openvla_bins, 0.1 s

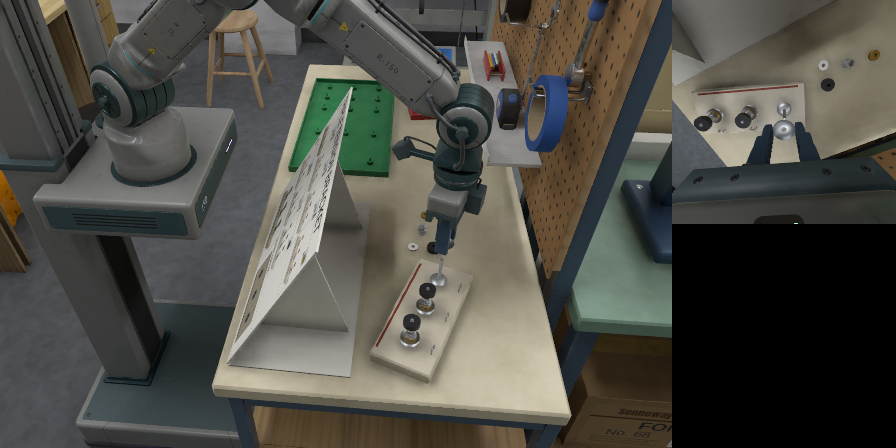R 176 24 874, 1 75 66, 45 -60 67, 29. Base. Camera 1546, -1 -75 -66

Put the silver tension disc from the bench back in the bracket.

128 131 131 128 128 128 22 128 128 128
